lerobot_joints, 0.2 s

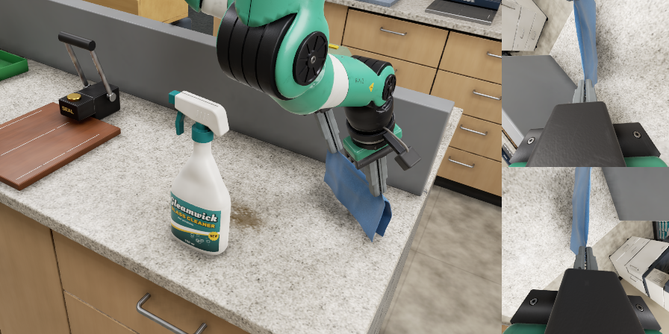R joints -29 -12 86 -5 -49 -61, 263 -73 111, 41 15 -90, 91 1 42, 2. L joints -31 -13 87 -7 -49 -57, 257 72 111, 42 -14 -90, -91 -1 -42, 2. Torso joints 632. Base. Camera -209 -617 575, 33 77 -55, 94 -34 8
{"right_j1.pos": -29.1, "right_j2.pos": -12.2, "right_j3.pos": 86.4, "right_j4.pos": -5.5, "right_j5.pos": -48.7, "right_j6.pos": -60.8, "right_grip.pos": 2, "left_j1.pos": -31.1, "left_j2.pos": -13.0, "left_j3.pos": 87.1, "left_j4.pos": -7.3, "left_j5.pos": -48.9, "left_j6.pos": -56.5, "left_grip.pos": 2, "t1.pos": 632.5, "forward.pos": 0.0, "left.pos": 0.0, "turn_left.pos": 0.0}

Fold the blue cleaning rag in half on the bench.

{"right_j1.pos": -35.3, "right_j2.pos": -16.6, "right_j3.pos": 85.4, "right_j4.pos": -11.6, "right_j5.pos": -41.7, "right_j6.pos": -50.5, "right_grip.pos": 0, "left_j1.pos": -38.9, "left_j2.pos": -17.1, "left_j3.pos": 84.7, "left_j4.pos": -16.4, "left_j5.pos": -41.0, "left_j6.pos": -43.3, "left_grip.pos": 0, "t1.pos": 632.5, "forward.pos": -0.1, "left.pos": 0.0, "turn_left.pos": 0.0}
